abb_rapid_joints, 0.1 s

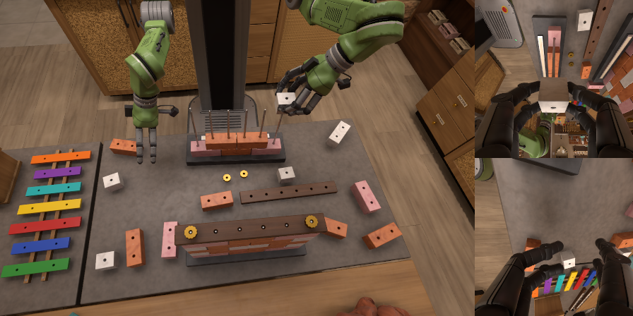R joints -3 -10 57 62 24 -116 27, 563 -239 109, 25 -24 -94, 95 22 20, 51, tips 19 7 138, 18 74 147, -18 74 146, -18 7 134. L joints 13 10 82 20 102 -155 -112, 562 172 278, 0 -55 -84, 100 0 0, 33, tips 19 24 146, 18 -25 146, -18 -25 146, -18 25 145. Torso joints 726. Base. Camera 995 10 782, -48 5 -88, 5 100 2
T_ROB_R: MoveAbsJ [-2.6,-10.3,57.2,62.3,23.8,-116.0,26.9], vmax, fine, tool0;
T_ROB_R: g_MoveTo 50.9;
T_ROB_R: Set_thumb [18.8,7.0,137.7];
T_ROB_R: Set_index [18.4,73.9,146.8];
T_ROB_R: Set_middle [-18.4,74.2,146.4];
T_ROB_R: Set_ring [-18.4,7.2,134.1];
T_ROB_L: MoveAbsJ [13.0,9.8,82.2,20.2,102.0,-154.8,-112.5], vmax, fine, tool0;
T_ROB_L: g_MoveTo 33.2;
T_ROB_L: Set_thumb [18.6,24.0,145.7];
T_ROB_L: Set_index [18.4,-25.2,145.9];
T_ROB_L: Set_middle [-18.4,-24.8,145.8];
T_ROB_L: Set_ring [-18.4,24.6,145.3];
Set_torso [726.3];
Set_base [0.0,0.0,0.0];

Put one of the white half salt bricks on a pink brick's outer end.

T_ROB_R: MoveAbsJ [-2.6,-10.2,57.1,62.2,23.8,-115.9,26.9], vmax, fine, tool0;
T_ROB_R: g_MoveTo 51.2;
T_ROB_R: Set_index [18.4,74.6,146.8];
T_ROB_R: Set_middle [-18.4,74.2,146.3];
T_ROB_R: Set_ring [-18.4,7.9,134.2];
T_ROB_L: MoveAbsJ [13.0,9.3,81.6,20.2,99.6,-152.4,-115.1], vmax, fine, tool0;
T_ROB_L: g_MoveTo 18.5;
T_ROB_L: Set_thumb [18.5,-2.5,133.6];
T_ROB_L: Set_index [18.4,13.0,126.8];
T_ROB_L: Set_middle [-18.4,13.2,126.6];
T_ROB_L: Set_ring [-18.4,-12.2,127.1];
Set_base [-0.1,0.1,0.0];
